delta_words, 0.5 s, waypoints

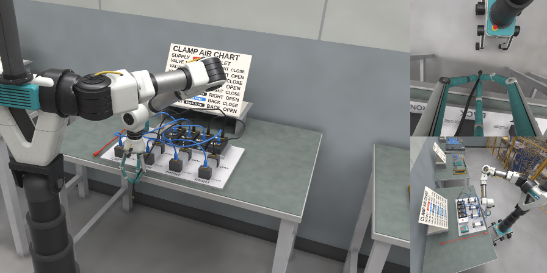R -239 968 1354, -3 100 -2, -77 -1 64, 6, tips 0 -8 200, 8 5 199, -9 6 200. Base. Camera 1803, 2 48 87, 100 -5 0

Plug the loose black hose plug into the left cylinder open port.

R left 3 down 7 near 2 tipaway 0 close 2t500502499i500499500m500499500 B500500500
